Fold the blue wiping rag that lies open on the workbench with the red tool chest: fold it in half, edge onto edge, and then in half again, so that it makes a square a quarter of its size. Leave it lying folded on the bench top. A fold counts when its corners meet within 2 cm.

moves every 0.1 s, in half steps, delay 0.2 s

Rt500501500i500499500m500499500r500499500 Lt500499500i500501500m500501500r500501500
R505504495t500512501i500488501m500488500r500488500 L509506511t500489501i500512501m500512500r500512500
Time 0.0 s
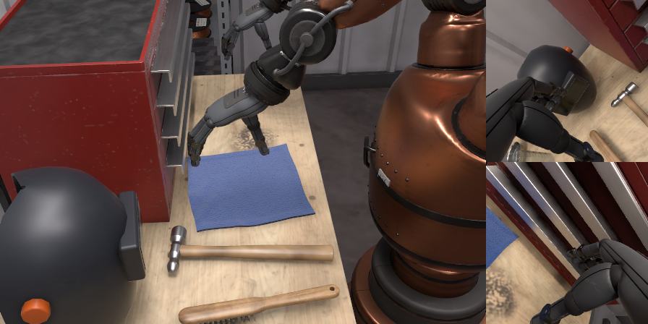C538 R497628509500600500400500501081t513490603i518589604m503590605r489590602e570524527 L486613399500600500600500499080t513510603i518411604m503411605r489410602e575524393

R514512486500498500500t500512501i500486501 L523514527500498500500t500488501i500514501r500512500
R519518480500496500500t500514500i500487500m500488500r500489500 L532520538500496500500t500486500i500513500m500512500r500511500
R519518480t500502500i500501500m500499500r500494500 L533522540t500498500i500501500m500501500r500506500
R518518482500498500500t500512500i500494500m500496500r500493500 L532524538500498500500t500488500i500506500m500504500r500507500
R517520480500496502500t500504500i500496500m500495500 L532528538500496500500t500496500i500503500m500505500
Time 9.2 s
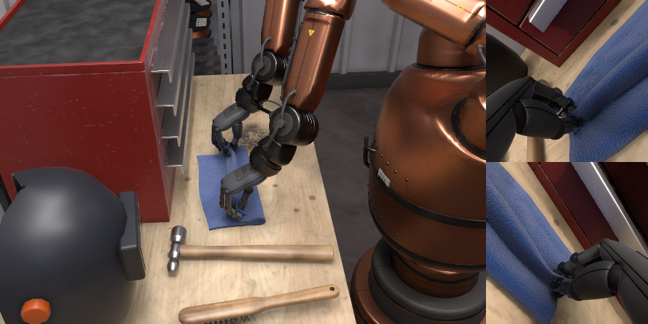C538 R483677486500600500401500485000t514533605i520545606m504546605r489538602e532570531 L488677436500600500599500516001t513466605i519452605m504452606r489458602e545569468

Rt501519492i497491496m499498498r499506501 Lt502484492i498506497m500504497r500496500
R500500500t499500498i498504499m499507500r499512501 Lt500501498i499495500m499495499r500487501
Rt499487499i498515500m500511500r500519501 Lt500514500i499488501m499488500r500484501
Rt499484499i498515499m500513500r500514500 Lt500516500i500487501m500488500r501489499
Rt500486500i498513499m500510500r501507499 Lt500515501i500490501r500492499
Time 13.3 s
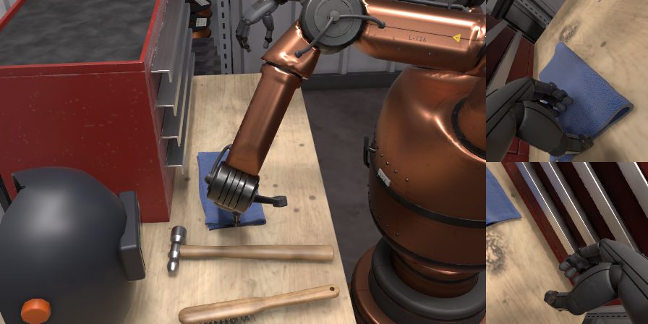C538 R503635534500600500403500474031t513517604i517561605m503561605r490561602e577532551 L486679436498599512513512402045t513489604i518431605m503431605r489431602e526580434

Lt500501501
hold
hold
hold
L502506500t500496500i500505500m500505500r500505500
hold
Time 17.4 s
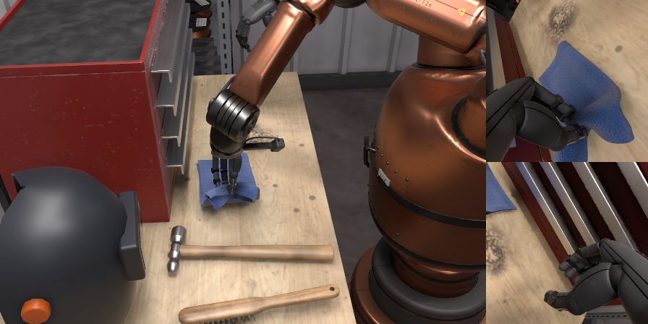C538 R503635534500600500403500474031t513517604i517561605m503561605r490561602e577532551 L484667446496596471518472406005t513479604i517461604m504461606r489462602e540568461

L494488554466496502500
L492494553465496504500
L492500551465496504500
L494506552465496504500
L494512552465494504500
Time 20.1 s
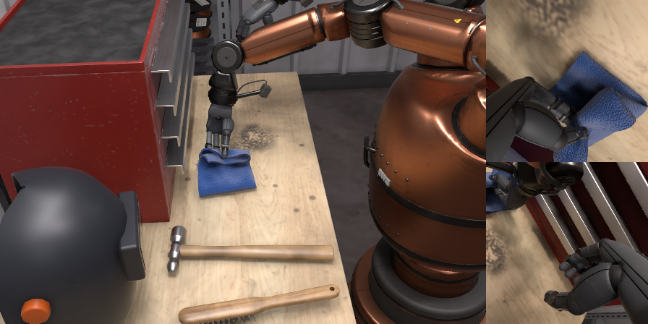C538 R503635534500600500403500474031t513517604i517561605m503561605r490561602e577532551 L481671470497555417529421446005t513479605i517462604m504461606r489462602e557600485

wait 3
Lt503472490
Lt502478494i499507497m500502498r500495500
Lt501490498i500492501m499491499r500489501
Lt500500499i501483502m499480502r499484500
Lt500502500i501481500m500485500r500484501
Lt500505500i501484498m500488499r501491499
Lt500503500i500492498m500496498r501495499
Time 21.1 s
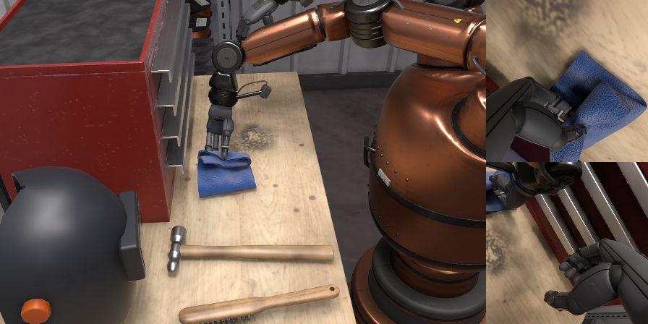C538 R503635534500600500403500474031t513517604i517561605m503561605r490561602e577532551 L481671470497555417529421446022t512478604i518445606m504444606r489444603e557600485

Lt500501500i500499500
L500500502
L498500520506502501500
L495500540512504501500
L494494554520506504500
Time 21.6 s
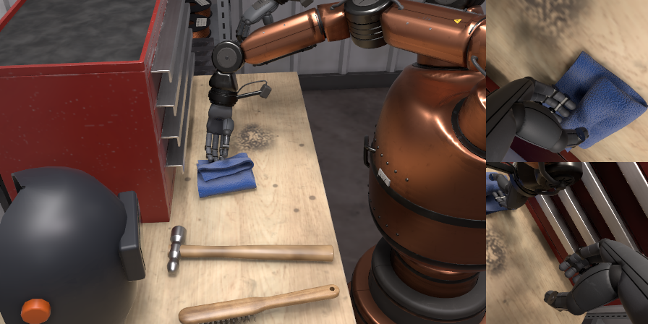C538 R503635534500600500403500474031t513517604i517561605m503561605r490561602e577532551 L480671474496558418529422444027t512480604i518441605m503441605r490441602e557600485

L494482554528506505500t500506500i500494500m500494500r500493500
L503458541528506503500t500507500i500493500m500493500
L515436524526508503500
L535426514528508503500e544400515
L553426510530508504500e551386508
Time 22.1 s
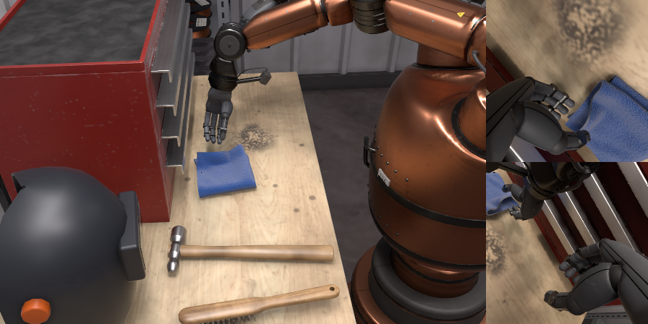C538 R503635534500600500403500474031t513517604i517561605m503561605r490561602e577532551 L480663485489573433527437427039t512486604i518435605m503435605r490435602e560588487

L568434506530508504500
L576442501530508504500
L579450499528506503500
L575456497526506503500
L565466496524506503500
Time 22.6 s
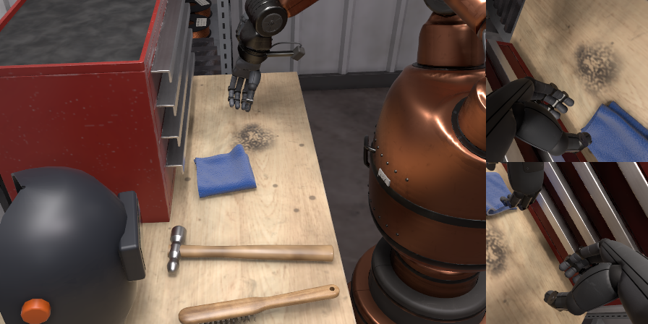C538 R503635534500600500403500474031t513517604i517561605m503561605r490561602e577532551 L498646487482589458523462411040t512487604i518434605m503434605r490434602e575557486

L553474496518506502500e529448473
L531486496510504501500
hold
L500500500
hold
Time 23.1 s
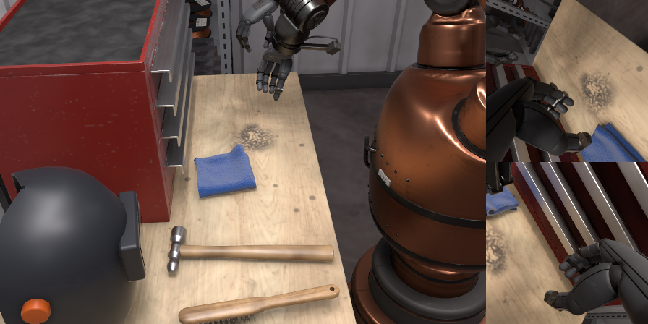C538 R503635534500600500403500474031t513517604i517561605m503561605r490561602e577532551 L510641487478593471520476405040t512487604i518434605m503434605r490434602e582545480

hold
hold
hold
hold
hold
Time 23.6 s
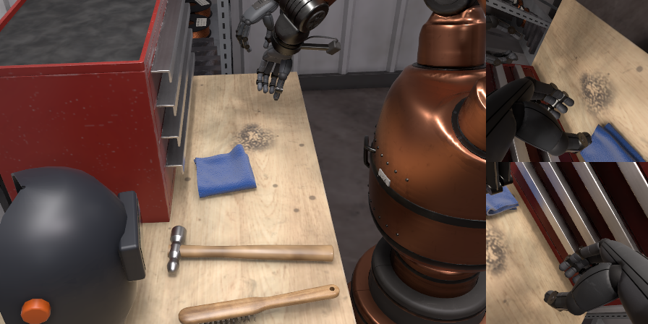C538 R503635534500600500403500474031t513517604i517561605m503561605r490561602e577532551 L510641487478593471520475405040t512487604i518434605m503434605r490434602e582545480

hold
hold
hold
hold
hold
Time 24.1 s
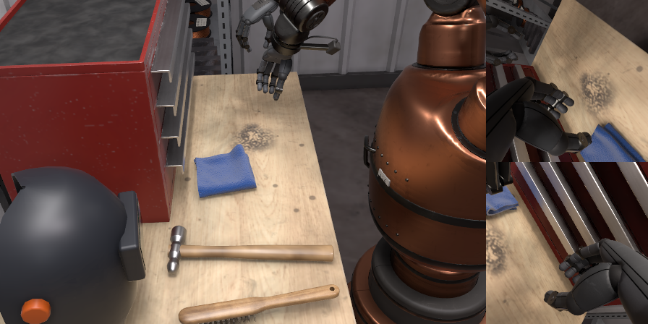C538 R503635534500600500403500474031t513517604i517561605m503561605r490561602e577532551 L510641487478593471520475405040t512487604i518434605m503434605r490434602e582545480

done
